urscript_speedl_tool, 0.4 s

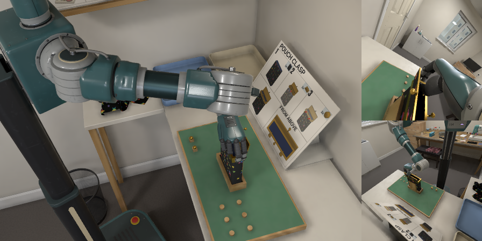R 106 863 665, 8 94 -34, 13 -35 -93, 2, tips 14 37 124, 24 54 125, 6 55 125, -10 43 56, -22 42 51. Base. Camera 1066, -6 72 69, 100 9 0

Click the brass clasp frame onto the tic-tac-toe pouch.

speedl(in_tool([0.000, 0.000, 0.000, 0.00, 0.00, 0.00]), a=5)
rq_move(192)
set_thumb([0.002, -0.032, 0.001])
set_index([0.000, 0.026, 0.001])
set_middle([0.000, 0.026, 0.000])
set_ring([0.000, -0.005, 0.011])
set_little([-0.002, -0.001, 0.007])
set_base([0.000, 0.000, 0.000])
